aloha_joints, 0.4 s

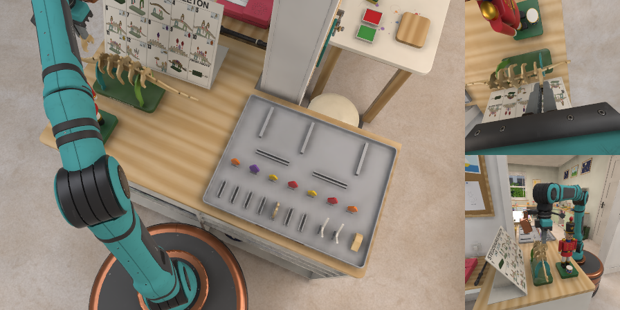R joints -41 13 79 0 89 40, 607 478 274, 0 -1 -100, -2 100 -1, 5. Base. Camera 136 -189 1146, 32 13 -94, 39 -92 1
[-0.722, 0.220, 1.376, -0.008, 1.547, 0.706, 0.05, 0.000, 0.000, 0.000]

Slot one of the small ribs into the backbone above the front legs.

[-0.738, 0.246, 1.467, -0.003, 1.426, 0.723, 0.00, 0.000, 0.000, 0.000]
